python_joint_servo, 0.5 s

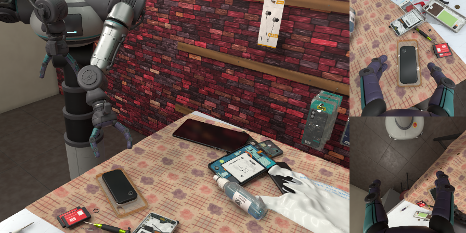R joints 137 -3 49 104 -39 -50 -21, 276 13 200, 0 0 -100, 0 100 0, 83, tips 0 -50 96, 8 49 97, -8 49 97. L joints 107 6 25 76 69 40 19, 502 164 105, 63 28 -72, 32 -94 -9, 64, tips 0 38 96, 8 -37 97, -8 -38 97. Torso joints 314. Camera 1132 229 530, -87 10 -48, 10 99 3
right.servo_j([2.397, -0.052, 0.854, 1.817, -0.686, -0.877, -0.369])
right.gripper.move(0.083)
right.move_thumb(0.000, -0.050, 0.096)
right.move_index(0.008, 0.049, 0.097)
right.move_middle(-0.008, 0.049, 0.097)
left.servo_j([1.875, 0.100, 0.444, 1.330, 1.198, 0.694, 0.334])
left.gripper.move(0.064)
left.move_thumb(0.000, 0.038, 0.096)
left.move_index(0.008, -0.037, 0.097)
left.move_middle(-0.008, -0.038, 0.097)
torso.move(0.314)

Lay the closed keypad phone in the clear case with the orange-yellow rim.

finish()
